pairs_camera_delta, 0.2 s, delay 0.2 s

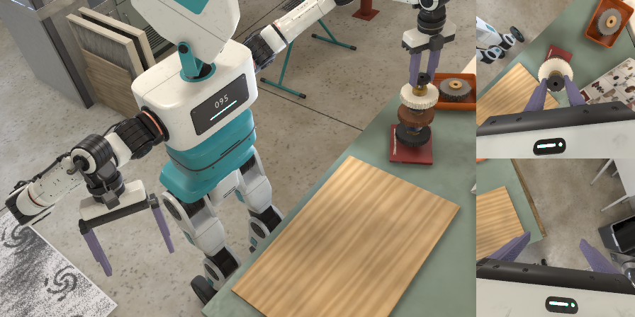R -213 213 991, 25 86 45, -94 33 -11, 128. L 529 -231 1327, 15 67 72, 94 -33 10, 43. Camera 1166, -15 -67 -72

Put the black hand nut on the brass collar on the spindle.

R: position x=+0 y=+0 z=+0 | L: position x=+0 y=+2 z=+2 grip=-10
